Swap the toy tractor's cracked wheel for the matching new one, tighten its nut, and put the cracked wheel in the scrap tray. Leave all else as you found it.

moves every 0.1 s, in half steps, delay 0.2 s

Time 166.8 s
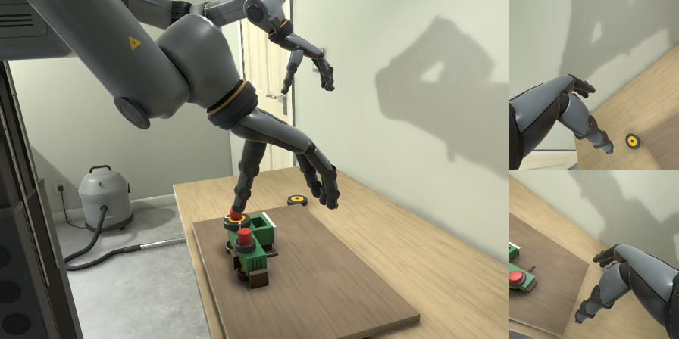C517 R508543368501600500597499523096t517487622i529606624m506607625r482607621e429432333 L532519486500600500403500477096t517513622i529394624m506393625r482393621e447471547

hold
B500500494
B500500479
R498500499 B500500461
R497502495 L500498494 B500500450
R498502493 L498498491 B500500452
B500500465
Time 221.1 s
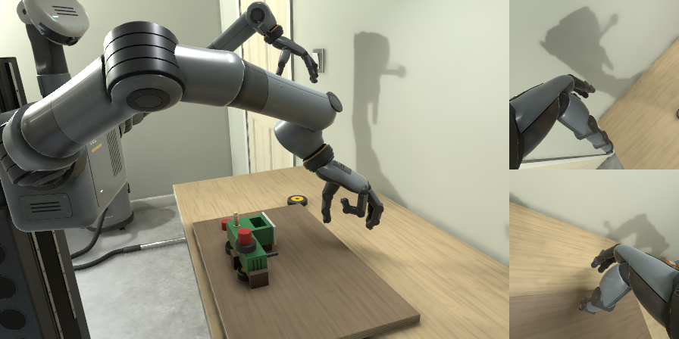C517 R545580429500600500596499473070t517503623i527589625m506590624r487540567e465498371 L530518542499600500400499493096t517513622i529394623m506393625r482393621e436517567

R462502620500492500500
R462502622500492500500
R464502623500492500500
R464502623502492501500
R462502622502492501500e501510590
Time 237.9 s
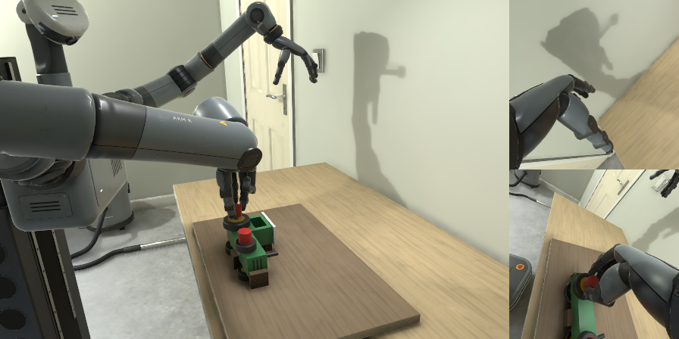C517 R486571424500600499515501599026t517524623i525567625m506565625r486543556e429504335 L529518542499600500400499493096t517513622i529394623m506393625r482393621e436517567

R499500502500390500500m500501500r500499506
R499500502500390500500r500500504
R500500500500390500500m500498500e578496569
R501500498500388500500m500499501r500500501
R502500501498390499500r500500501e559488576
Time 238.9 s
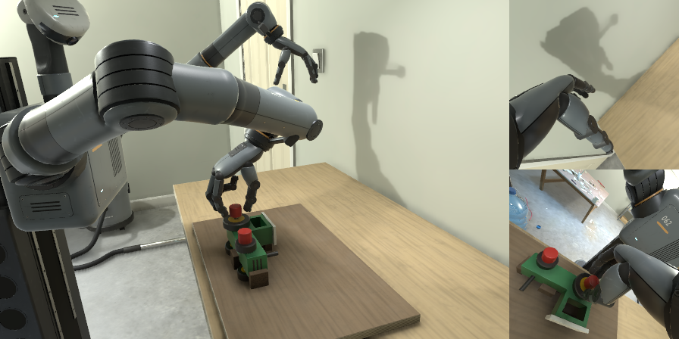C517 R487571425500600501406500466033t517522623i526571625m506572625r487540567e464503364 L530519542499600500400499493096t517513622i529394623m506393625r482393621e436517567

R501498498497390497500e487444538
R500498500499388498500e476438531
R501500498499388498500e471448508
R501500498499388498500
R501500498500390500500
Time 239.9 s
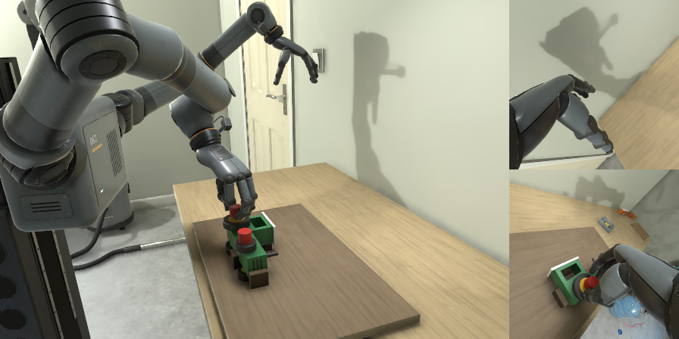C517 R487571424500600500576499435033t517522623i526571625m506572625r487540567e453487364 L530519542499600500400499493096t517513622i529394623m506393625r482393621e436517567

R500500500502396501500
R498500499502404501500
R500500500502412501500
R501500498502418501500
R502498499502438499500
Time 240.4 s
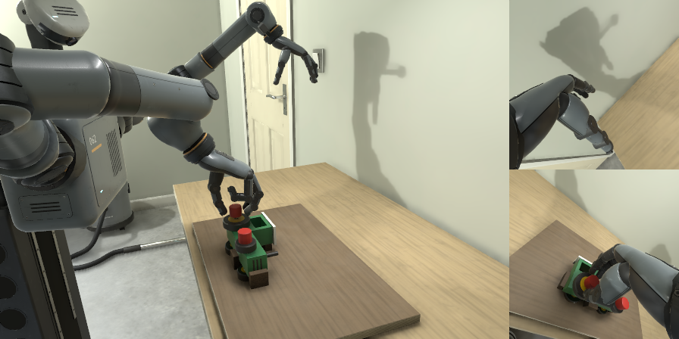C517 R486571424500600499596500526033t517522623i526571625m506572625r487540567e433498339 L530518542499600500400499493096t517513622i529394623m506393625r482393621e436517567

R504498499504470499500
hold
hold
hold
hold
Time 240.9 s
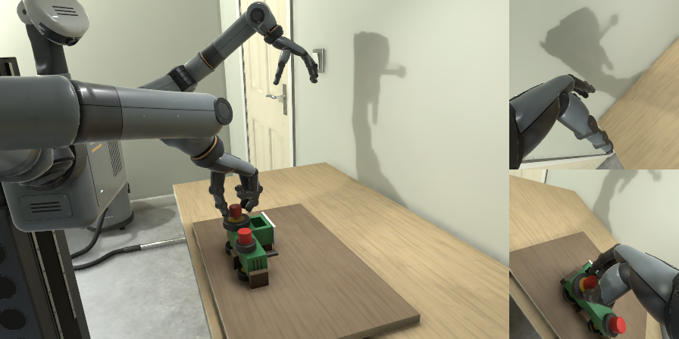C517 R487570424501600500580499560033t517522623i526571625m506572625r487540567e425504333 L530518542499600500400499493096t517513622i529394623m506393625r482393621e436517567

hold
R498502499499500502500
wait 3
Rt500504501i499494500m500494500
R498500499500502500500t500509501i499489500m500489500
Rt500511500i499489500m500489500
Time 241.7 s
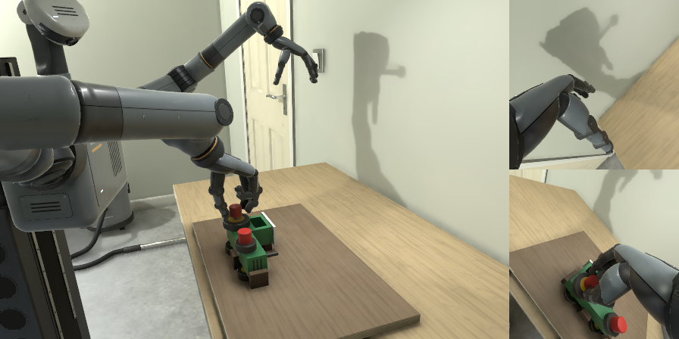C517 R487571424500600500581500559033t517522623i526571625m506572625r487540567e425504333 L530518542499600500400499493096t517513622i529394623m506393625r482393621e436517567

R500500500500502500500t500506499i500497499m500497499
R500500500500508500500t501510496i500495497m500496497r500500497
R500500500500516500500t502517494i499492497m500494496
R498500499498542499500t502517494i499491497r500500497e518476516
R500500500498570499500t502517495i499490497m500493497r500500497
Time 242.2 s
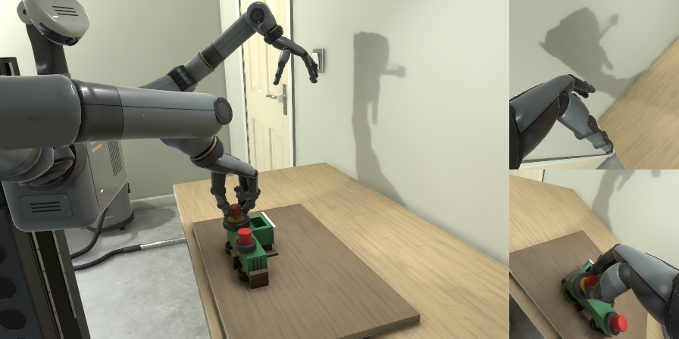C517 R487571424500600500583500556018t517529624i525564625m506563625r487540566e426504334 L530518542499600500400499493096t517513622i529394623m506393625r482393621e436517567

R500498500498588499500t502516495r500500497
R502498501500602500500r500500497
R502500499501610498500r500500497e594446592
R501500498498612499500
R501500498498610499500r500501498
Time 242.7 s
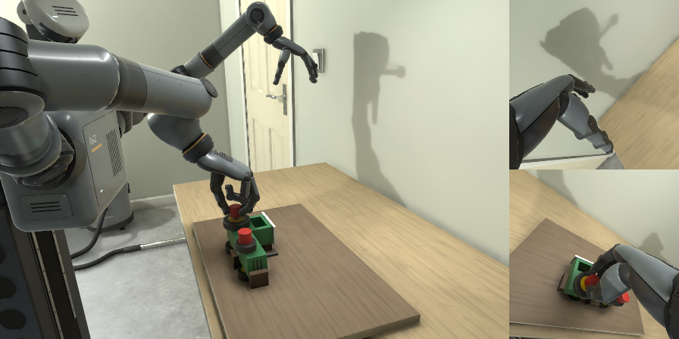C517 R486571424500600500600500494016t517530623i525564624m506562624r487540561e438495344 L530518542499600500400499493096t517513622i529394623m506393625r482393621e436517567

R501500498498610499500e567486593
R501500498498610499500
R501500498498612499500m500494498r500501499
R499502498500612500500e533518543
R499502498500610500500
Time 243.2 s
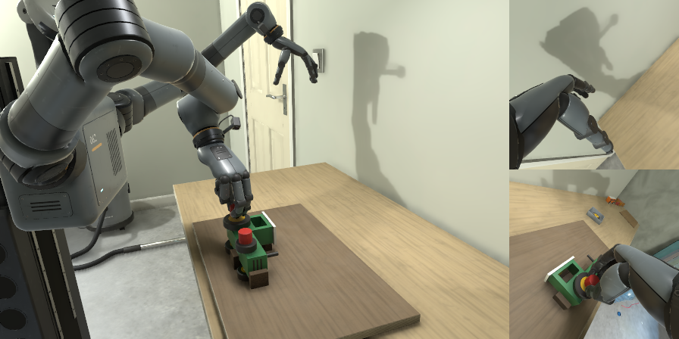C517 R487571425501600500545499411016t517530623i525564624m506562624r487541558e458489368 L530518542499600500400499493096t517513622i529394623m506393625r482393621e436517567

R501500498502610501500
R501502498502612501500e514524496
R499502498502610501500
R499500498502610501500
R501500498502612501500e488516457
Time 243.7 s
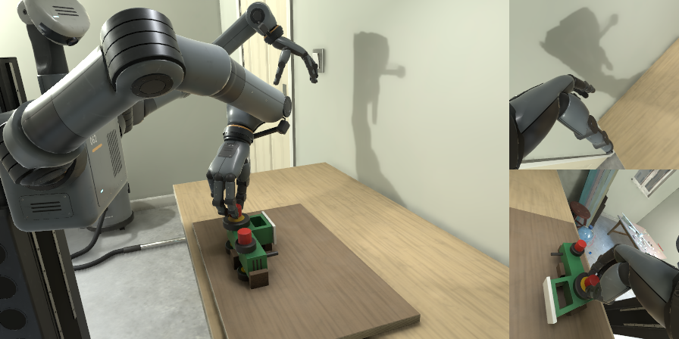C517 R487571425501600499445500416016t516530623i525564624m506562624r487542557e465494374 L530519542499600500400499493096t517513622i529394623m506393625r482393621e436517567

R501500498502612501500
R499500498501612498500
R499500498501612498500
R501500498502612499500e444502427
R500500500502612499500
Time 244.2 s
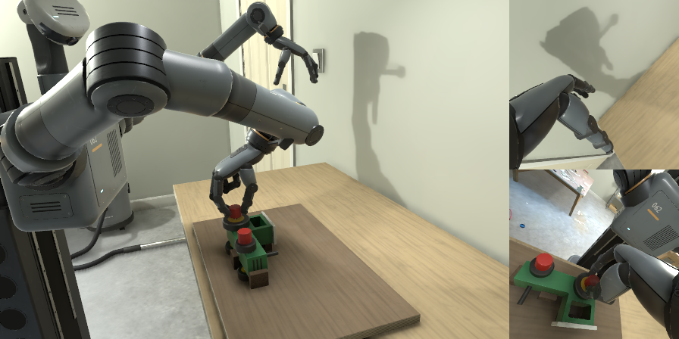C517 R487571424501600498400501505016t516530623i525564624m506562624r487542557e461499363 L530519542499600500400499493096t517513622i529394623m506393625r482393621e436517567

R498498499502612499500
R498498499502612499500
R498498499503610497500
R500498500501610496500
R500498500501604498500e426520455
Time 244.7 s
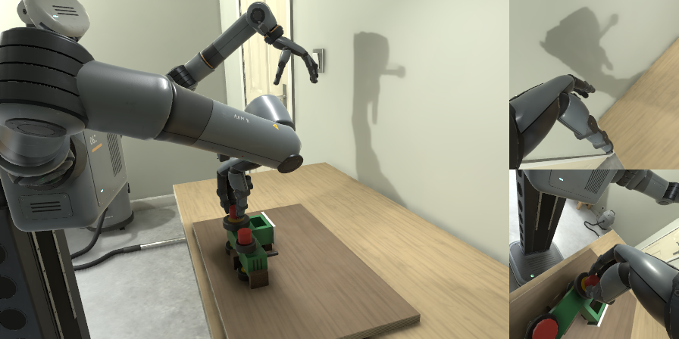C517 R487572424500600498454501589016t516530623i525564624m506562624r487542557e444500344 L530519542499600500400499493096t517513622i529394623m506393625r482393621e436517567

R500498500502592499500t504516495r500501499
R500498500503582497500
R499498502501552496500
hold
hold
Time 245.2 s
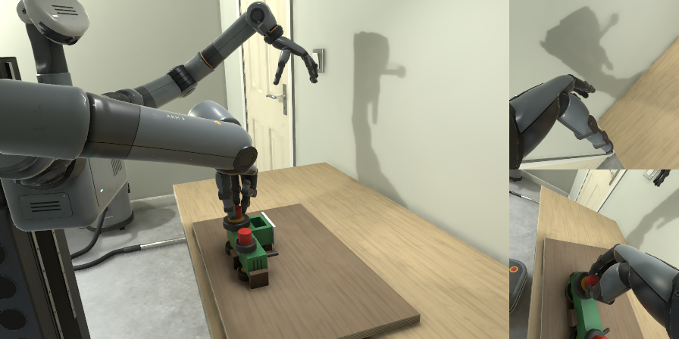C517 R487572424500600499546500589016t517530623i525564624m506562624r486543556e426503334 L530518542499600500400499493096t517513622i529394623m506393625r482393621e436517567

hold
Rt502513496i499492498m500495498
Rt501505499i500497499m500498499
R500498500t500499500i500501500m500501500
R500498500500496500500t500499500i500501500
R500498500500484500500t500499500i500502500m500502500
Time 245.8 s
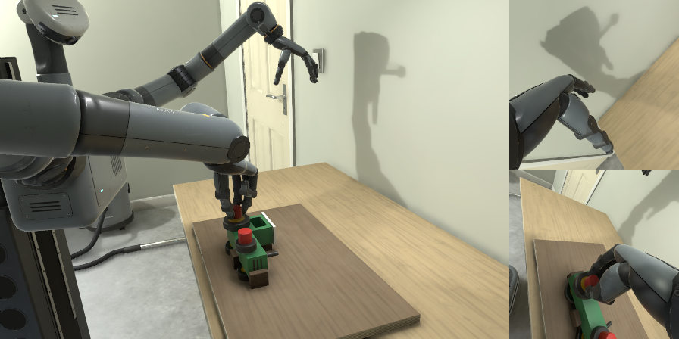C517 R487572424501600500549500587017t517529623i525564624m506562624r486543556e426503334 L530518542499600500400499493096t517513622i529394623m506393625r482393621e436517567

R500500500500466500500t500498500i500502500m500502500
R500500500500436500500t500495500i500505500m500507500r500499501
R500502500500412500500t500494500m500508500r500499505
R500502500500398500500t500496500m500505500r500497506
R502500501500392500500t500499500r500498507
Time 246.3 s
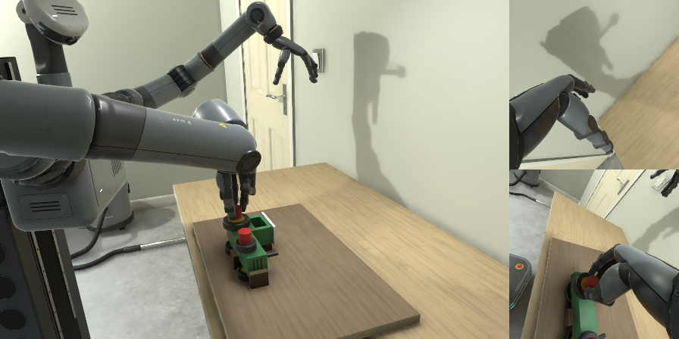C517 R486571424501600499505501600030t517523623i526570625m506570624r487542558e433504336 L530518542499600500400499493096t517513622i529394623m506393625r482393621e436517567

R502500501500390500500i500501500r500499505
R500500500500388500500r500500504
R500500500499388502500
R501500498498388499500
R501502498498390499500e558488573
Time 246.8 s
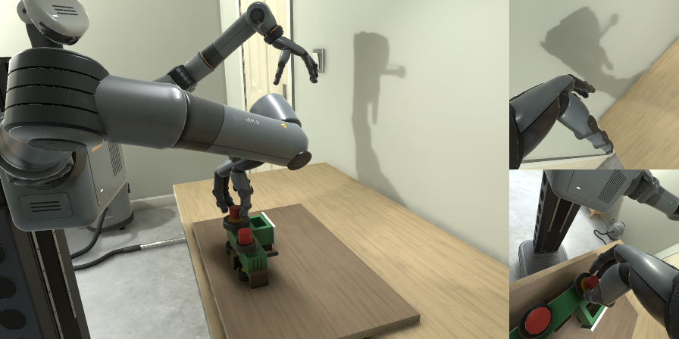C517 R487571424501600501423500564032t517522623i526571625m506571624r487540566e450504346 L530518542499600500400499493096t517513622i529394623m506393625r482393621e436517567

R500502500498390499500
R500500500497390497500e536482569
R501500498497390497500
R501500498499390498500
R501500498499388498500e503466540
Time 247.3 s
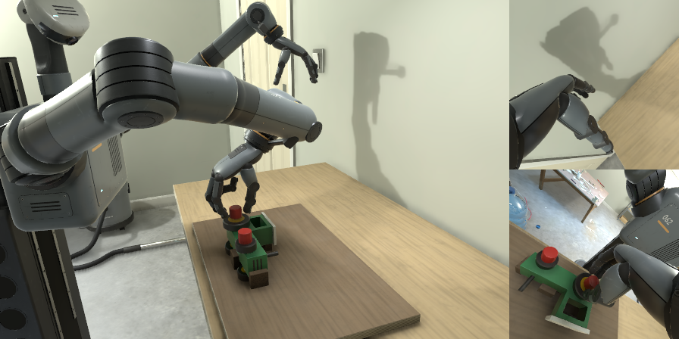C517 R486571425500600501406500466032t517522623i526571625m506571624r487540566e464503365 L530519542499600500400499493096t517513622i529394623m506393625r482393621e436517567

R502500499499388498500e488442540
R501498498499390498500
R501498498499390498500e477464500
R501500496499388498500
R501500498501388498500
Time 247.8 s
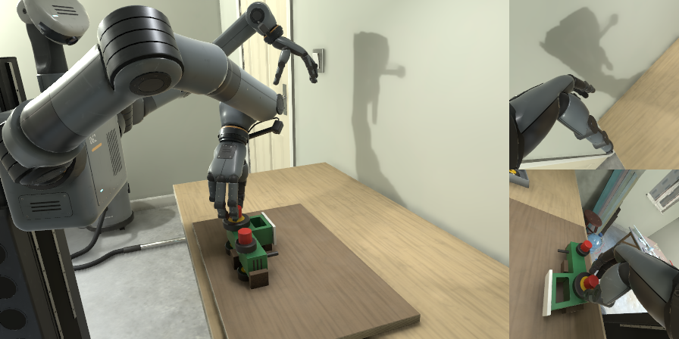C517 R486572425500600501482500402032t517522623i526571625m506571624r487540566e464494374 L530519542499600500400499493096t517513622i529394623m506393625r482393621e436517567

R500498500501390498500e459484448
R500498500501390498500
R500500500500390500500
R500500500500390500500
R499500498500390500500
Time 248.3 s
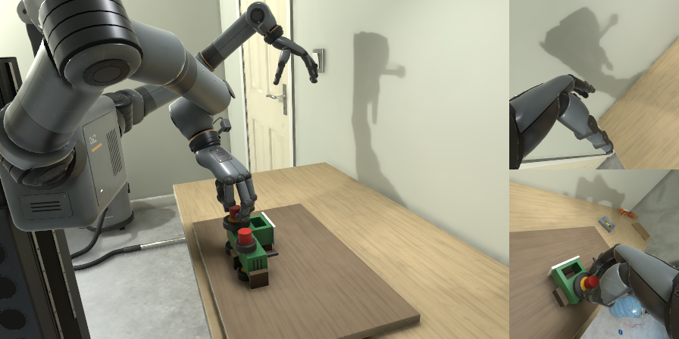C517 R487572424500600500576500435032t517522623i526571625m506571624r487540566e454489363 L530518542499600500400499493096t517513622i529394623m506393625r482393621e436517567

R499498498502396501500
R500498500502404501500
R500500500502412501500
R500500500502420501500
R502500499504438499500
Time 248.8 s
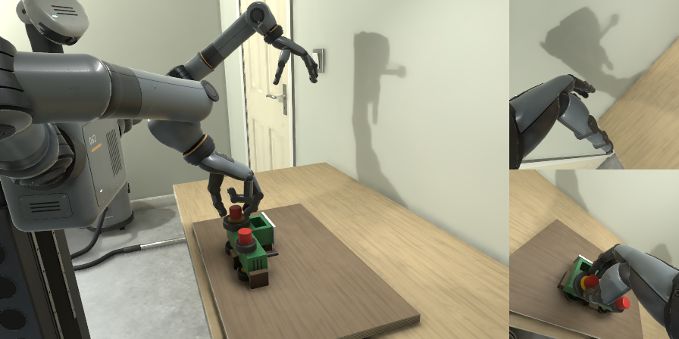C517 R486571424500600498596500527032t517522623i526571625m506571624r487540566e434499339 L530518542499600500400499493096t517513622i529394623m506393625r482393621e436517567

R504500499504470499500
hold
hold
hold
Rt500505500i500495500m500496500
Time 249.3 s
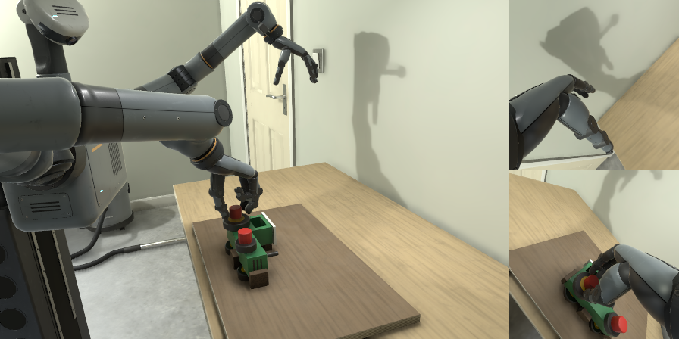C517 R487571424501600500581499559032t517522623i526571625m506571624r487540566e426505333 L530518542499600500400499493096t517513622i529394623m506393625r482393621e436517567

Rt500510500i499490500m500490500
R498500499499502502500t500511500i499489500m500489500
Rt500503499i500499499m500500499
R500500500500506500500t501508497i500498498m500501498r500500498
R500500500500516500500t502515495i500495497m500497497r500500497
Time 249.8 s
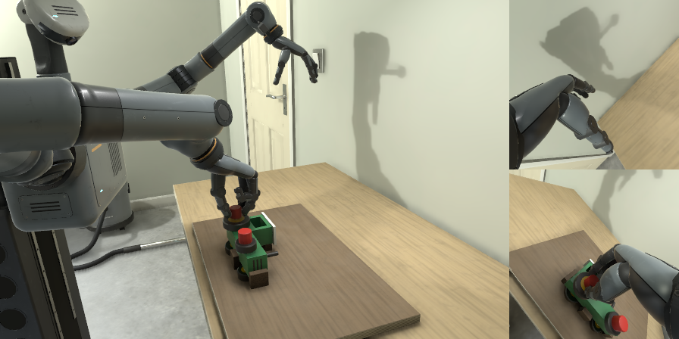C517 R487571424500600500581500558019t516528624i525564625m506563625r487540566e426505333 L530518542499600500400499493096t517513622i529394623m506393625r482393621e436517567

R500500500500544500500i499493498r500500497e520478516
R500500500500570500500t502514496i499491498m500494499r500500497
R500498500498588499500i499490498r500500497
R502500501498602499500t502514496m500494498r500500497
R502500501498608499500i499490497m500494498r500500497e596448591
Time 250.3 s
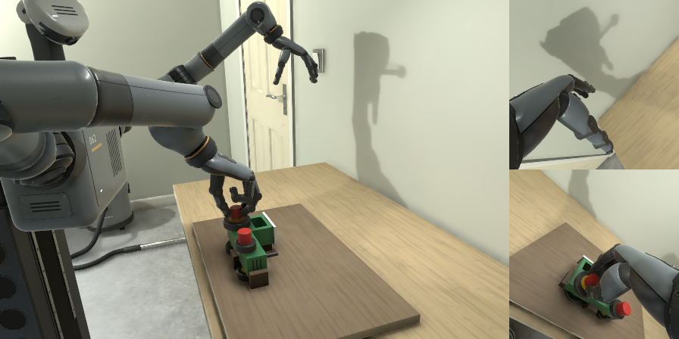C517 R486572424500600500597500523017t516531623i525565624m506564623r487540562e430501336 L530518542499600500400499493096t517513622i529394623m506393625r482393621e436517567

R502500501498612499500t503515496
R501500498496612499500r500501498
R501500498498612499500e567488591
R501500498498612499500
R501500498498610501500t502516495r500501498
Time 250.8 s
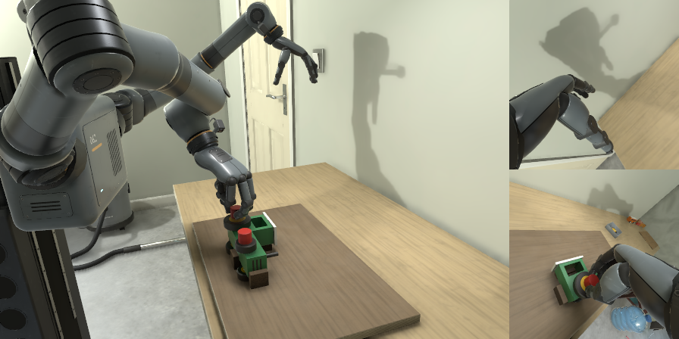C517 R487572424501600500570500429017t517530623i525564624m506562623r487541558e453491359 L530519542499600500400499493096t517513622i529394623m506393625r482393621e436517567

R499502498499610502500e534512548
R499502498499612502500e518500539
R501500496499612502500
R501500496500612500500
R499502496500610500500e507520483
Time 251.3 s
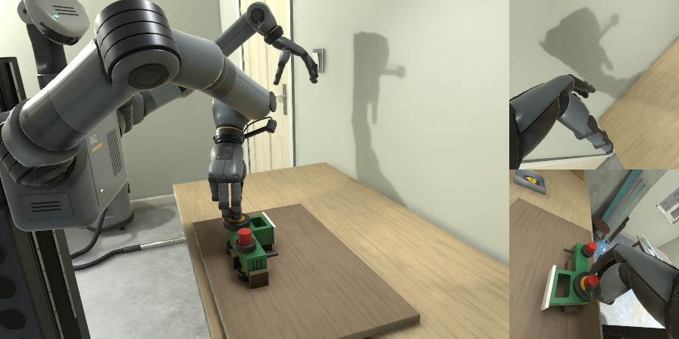C517 R487572425501600500474500403017t516530623i525564624m506562623r487542556e463491375 L530519542499600500400499493096t517513622i529394623m506393625r482393621e436517567

R499502496502610501500
R499502498502612501500
R499500498502612501500
R499500496502612501500
R499500496502612501500
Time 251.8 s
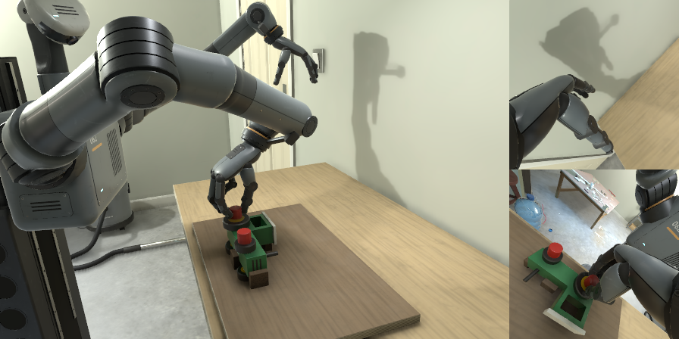C517 R487572425501600499404501473017t516530623i525564624m506562623r487542556e464497370 L530519542499600500400499493096t517513622i529394623m506393625r482393621e436517567

R499500498502612501500
R499500498502612501500
R499500498502612501500e423502427
R499500498502612499500
R498500499502612499500
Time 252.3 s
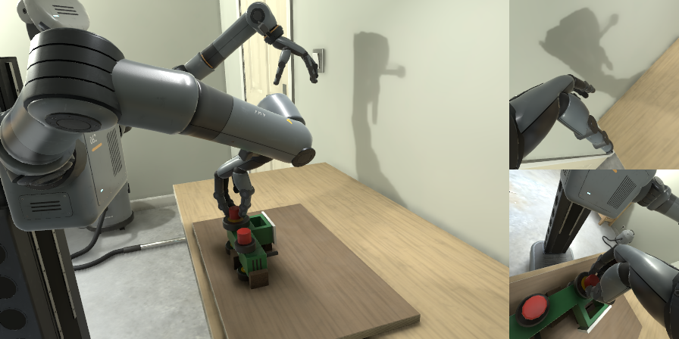C517 R487572424501600498429502570017t516530623i525564624m506562623r487542556e453500351 L530519542499600500400499493096t517513622i529394623m506393625r482393621e436517567

R498500499502612499500e414520444
R498500499502606499500
R500500500502594499500t504516496r500501500
R499500502502580499500
R499498502501548498500
